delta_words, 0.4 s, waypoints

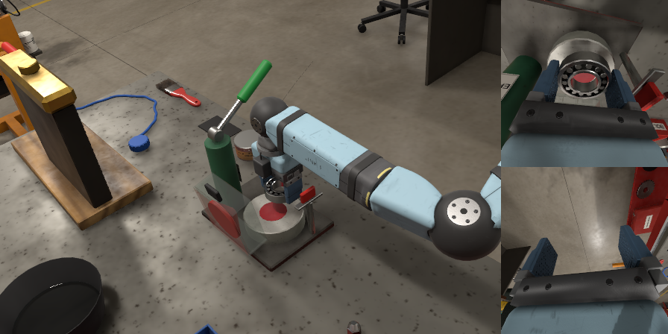R 411 497 1268, 0 100 0, -78 0 -62, 94. L -47 716 855, 0 100 0, 62 0 -78, 68. Camera 817, -9 61 79, 99 15 0

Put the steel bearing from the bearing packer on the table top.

R right 0 L right 71 down 13 away 58 tipaway 0 close 8
